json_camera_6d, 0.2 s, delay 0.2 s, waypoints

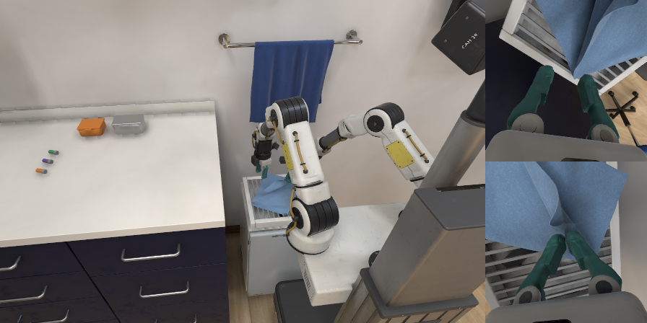R 206 76 1241, -38 60 70, -18 -79 58, 2. L 81 46 1200, 0 77 63, 49 55 -67, 30. Camera 1523, 1 -77 -64
{"right": {"position": [0.206, 0.076, 1.241], "rotation": [-0.909, -0.093, -0.407, -0.180, -0.792, 0.583], "gripper": 0.002}, "left": {"position": [0.081, 0.046, 1.200], "rotation": [0.870, -0.309, 0.384, 0.493, 0.553, -0.672], "gripper": 0.030}}

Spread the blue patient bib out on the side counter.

{"right": {"position": [0.218, 0.082, 1.225], "rotation": [-0.901, -0.048, -0.431, -0.218, -0.809, 0.546], "gripper": 0.004}, "left": {"position": [0.110, 0.046, 1.279], "rotation": [0.856, -0.327, 0.400, 0.517, 0.552, -0.655], "gripper": 0.030}}
